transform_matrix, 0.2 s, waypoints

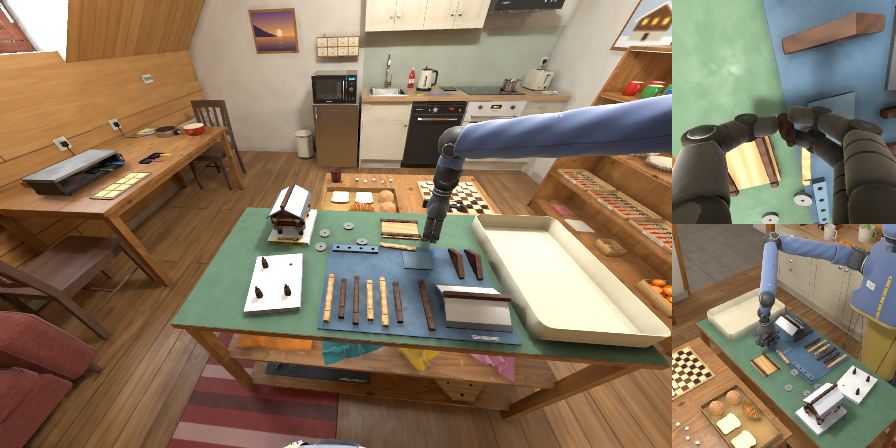R 776 -345 879, -9 3 -100, -94 32 10, 9, tips 0 -18 158, 15 13 160, -15 13 160. Base. Camera 142 -32 1479, 76 5 -65, 4 -100 -2
matrix: -0.319 -0.943 -0.092 0.776 -0.948 0.318 0.027 -0.345 0.004 0.096 -0.995 0.879; gripper: 0.009; thumb: 0.000 -0.018 0.158; index: 0.015 0.013 0.160; middle: -0.015 0.013 0.160
base: 0.000 0.000 0.000

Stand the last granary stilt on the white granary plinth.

matrix: -0.319 -0.943 -0.092 0.771 -0.948 0.318 0.027 -0.326 0.004 0.096 -0.995 0.879; gripper: 0.000; thumb: 0.000 -0.013 0.155; index: 0.015 0.008 0.157; middle: -0.015 0.008 0.158
